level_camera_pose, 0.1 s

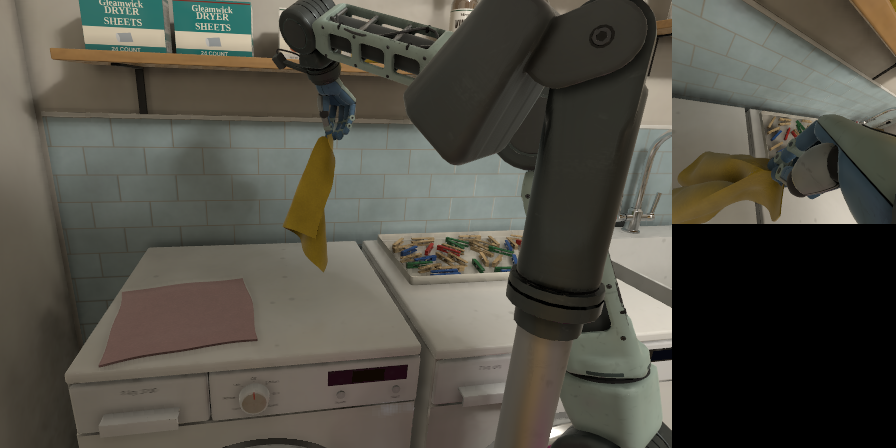R -10 91 869, -4 100 -7, 54 8 84, 0, tips 13 41 102, 19 45 106, 3 39 104, -10 39 103, -23 40 92. Camera 1294, 1 31 95, 100 -3 0
R498523467496600493554508584000t500500500i500500500m500500500r500500500l500500500

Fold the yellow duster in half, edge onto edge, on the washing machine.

R502523472496600494555507583000t507534472i495469482m501491494
